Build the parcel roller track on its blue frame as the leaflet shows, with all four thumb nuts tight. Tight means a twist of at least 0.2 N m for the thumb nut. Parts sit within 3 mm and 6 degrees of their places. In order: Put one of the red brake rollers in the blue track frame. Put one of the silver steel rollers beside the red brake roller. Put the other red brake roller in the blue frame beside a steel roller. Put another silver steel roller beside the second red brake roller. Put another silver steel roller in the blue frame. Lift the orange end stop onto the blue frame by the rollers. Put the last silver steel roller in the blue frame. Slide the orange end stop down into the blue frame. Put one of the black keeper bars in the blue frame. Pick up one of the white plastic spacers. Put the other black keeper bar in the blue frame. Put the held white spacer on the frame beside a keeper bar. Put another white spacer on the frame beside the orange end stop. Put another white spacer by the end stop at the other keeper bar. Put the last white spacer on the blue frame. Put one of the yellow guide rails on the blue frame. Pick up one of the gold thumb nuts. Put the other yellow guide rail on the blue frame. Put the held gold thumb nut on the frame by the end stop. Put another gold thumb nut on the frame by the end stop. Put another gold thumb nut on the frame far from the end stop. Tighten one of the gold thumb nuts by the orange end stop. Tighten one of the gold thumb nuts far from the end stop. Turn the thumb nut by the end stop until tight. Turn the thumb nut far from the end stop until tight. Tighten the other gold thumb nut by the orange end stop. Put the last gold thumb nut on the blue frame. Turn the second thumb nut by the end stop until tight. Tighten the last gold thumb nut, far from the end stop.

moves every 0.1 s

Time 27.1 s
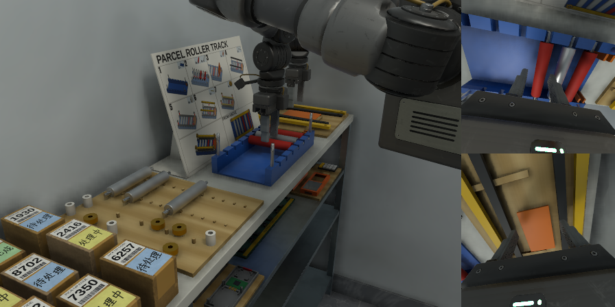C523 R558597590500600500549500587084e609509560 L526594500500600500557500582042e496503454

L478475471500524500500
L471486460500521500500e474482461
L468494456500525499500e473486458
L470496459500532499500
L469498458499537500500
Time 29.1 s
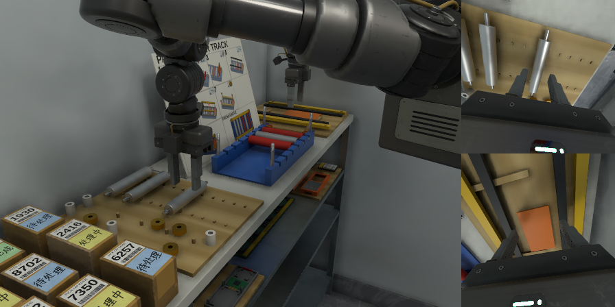C523 R558597590500600500549500587084e609509560 L477597433500600500587500451042e469502379

hold
L500508500
L500516501
L500522502
L500520502501500500500
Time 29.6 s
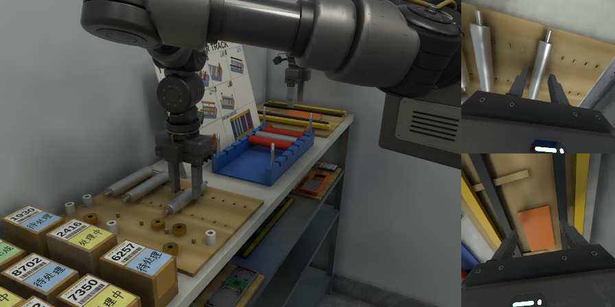C523 R558597590500600500549500587084e609509560 L477603434500600499587500451042e468505381

L500513500e498514498
L500506500501500500472e498512495
Le499508497
L500500500
hold
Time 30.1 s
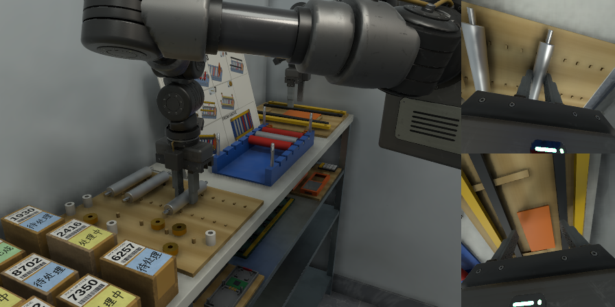C523 R558597590500600500549500587084e609509560 L477606433500600500587500451024e467510380

hold
hold
L500498500
L499490500
L500480501500498500500
L505469507500492500500
